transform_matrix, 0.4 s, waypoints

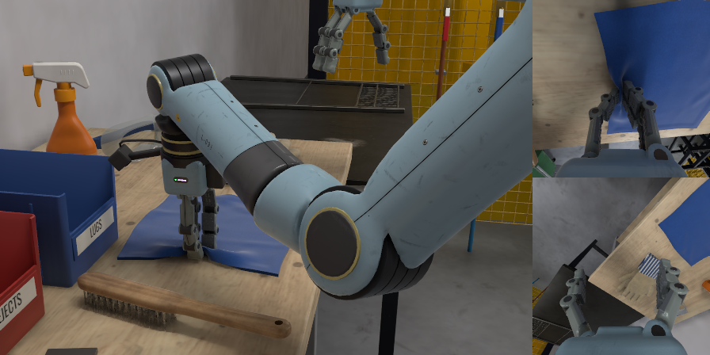R 629 -11 206, 0 0 -100, 0 100 0, 104. L 527 344 12, 6 -8 -99, 68 -72 10, 4. Camera -155 682 398, 78 -52 -35, -55 -83 0
right matrix: -1.000 0.000 -0.001 0.629 0.000 1.000 0.000 -0.011 0.001 0.000 -1.000 0.206; gripper: 0.104
left matrix: 0.727 0.684 0.064 0.527 0.687 -0.723 -0.078 0.344 -0.007 0.100 -0.995 0.012; gripper: 0.004

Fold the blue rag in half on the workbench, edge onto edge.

right matrix: -1.000 0.000 0.000 0.629 0.000 1.000 0.000 -0.010 0.000 0.000 -1.000 0.206
left matrix: 0.727 0.684 0.063 0.491 0.687 -0.722 -0.078 0.364 -0.008 0.100 -0.995 0.019; gripper: 0.000
